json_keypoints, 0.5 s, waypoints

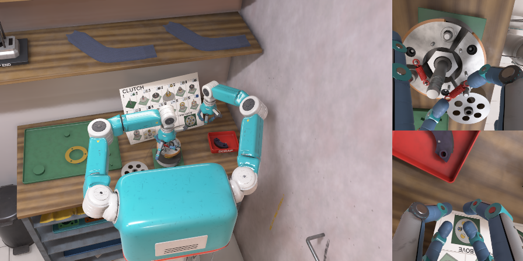R 576 -269 128, 0 1 -100, 34 94 1, 24, tips 0 -19 123, 19 0 123, 0 19 123, -19 0 123. L 412 -32 155, 0 0 -100, -62 -79 0, 36, tips 0 25 111, 87 0 116, 0 -25 111, -86 0 116. Base. Camera -672 176 1555, 63 -20 -75, -21 -97 9
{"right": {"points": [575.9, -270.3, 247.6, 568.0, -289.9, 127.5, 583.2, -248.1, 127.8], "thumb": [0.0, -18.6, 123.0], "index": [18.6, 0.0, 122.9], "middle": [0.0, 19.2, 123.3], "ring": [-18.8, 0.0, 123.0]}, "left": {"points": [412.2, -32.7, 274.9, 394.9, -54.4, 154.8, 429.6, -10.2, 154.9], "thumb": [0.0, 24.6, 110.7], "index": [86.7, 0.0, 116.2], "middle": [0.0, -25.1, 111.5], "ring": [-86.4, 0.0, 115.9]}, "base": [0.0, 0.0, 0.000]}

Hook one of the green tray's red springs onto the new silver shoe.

{"right": {"points": [575.8, -270.3, 246.8, 568.2, -290.4, 126.6, 583.4, -248.4, 126.9], "thumb": [0.0, -18.5, 122.9], "index": [17.9, 0.0, 122.9], "middle": [0.0, 18.9, 123.2], "ring": [-18.7, 0.0, 123.0]}, "left": {"points": [412.2, -33.0, 257.0, 399.4, -48.7, 136.8, 425.2, -15.7, 137.1], "thumb": [0.0, 22.0, 109.2], "index": [90.5, 0.0, 112.8], "middle": [0.0, -21.5, 109.5], "ring": [-86.1, 0.0, 116.1]}, "base": [0.4, 0.0, 0.000]}
